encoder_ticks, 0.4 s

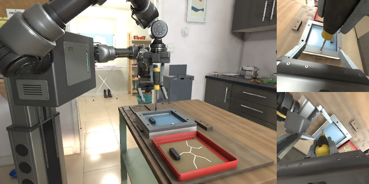R joints 131 -10 -115 89 -57 41 -70, 468 56 1104, 1 -1 -100, 99 -13 1, 32. L joints 94 46 -103 134 -30 -20 99, 459 73 1007, 32 -72 -62, -91 -40 0, 110. Torso joints 729. Base. Camera 474 -670 1216, -12 97 -23, 99 12 0
3543,1931,738,3063,1399,2511,1253,32,3112,2569,875,3567,1712,1823,3173,110,729,0,0,2048

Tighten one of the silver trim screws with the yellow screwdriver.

3475,1951,833,3042,1269,2458,1795,0,3112,2569,875,3566,1712,1825,3173,110,729,0,0,2048
